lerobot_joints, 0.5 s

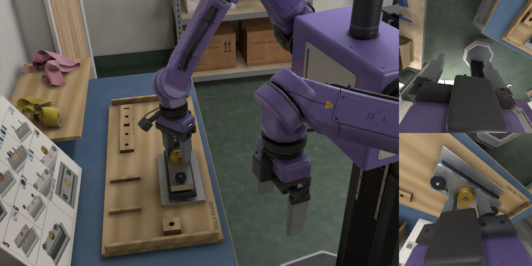R joints 150 -13 8 114 22 -40 164, 451 -158 88, 0 0 -100, -51 86 0, 46. L joints 154 66 46 120 -24 -116 84, 401 287 269, 0 0 -100, 0 -100 0, 94. Torso joints 730. Base. Camera 707 806 837, -26 -78 -57, -94 35 -5
{"right_j1.pos": 150.0, "right_j2.pos": -12.7, "right_j3.pos": 8.1, "right_j4.pos": 114.0, "right_j5.pos": 22.4, "right_j6.pos": -40.4, "right_j7.pos": 163.6, "right_grip.pos": 49, "left_j1.pos": 154.2, "left_j2.pos": 66.4, "left_j3.pos": 46.3, "left_j4.pos": 119.8, "left_j5.pos": -24.0, "left_j6.pos": -115.8, "left_j7.pos": 83.7, "left_grip.pos": 100, "t1.pos": 729.7, "forward.pos": 0.0, "left.pos": 0.0, "turn_left.pos": 0.0}

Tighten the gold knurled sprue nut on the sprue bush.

{"right_j1.pos": 152.0, "right_j2.pos": -8.9, "right_j3.pos": 10.1, "right_j4.pos": 114.2, "right_j5.pos": 16.1, "right_j6.pos": -42.6, "right_j7.pos": 151.3, "right_grip.pos": 49, "left_j1.pos": 154.2, "left_j2.pos": 66.4, "left_j3.pos": 46.3, "left_j4.pos": 119.8, "left_j5.pos": -24.0, "left_j6.pos": -115.8, "left_j7.pos": 83.7, "left_grip.pos": 100, "t1.pos": 729.8, "forward.pos": 0.2, "left.pos": 0.1, "turn_left.pos": 0.0}
